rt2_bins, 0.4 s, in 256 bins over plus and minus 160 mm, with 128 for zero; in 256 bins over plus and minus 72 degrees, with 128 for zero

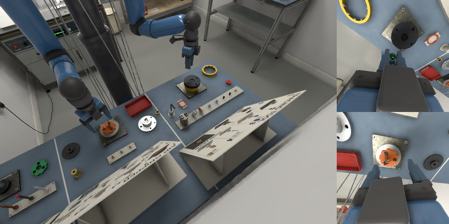R 380 -197 98, 0 0 -100, 32 -95 0, 80. L 341 330 132, 0 0 -100, 50 -87 0, 21. Base. Camera 862 -121 680, -50 28 -82, 56 83 -5

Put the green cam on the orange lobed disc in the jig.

0 124 81 132 128 128 128 37 129 121 128 128 128 128 255 128 128 128
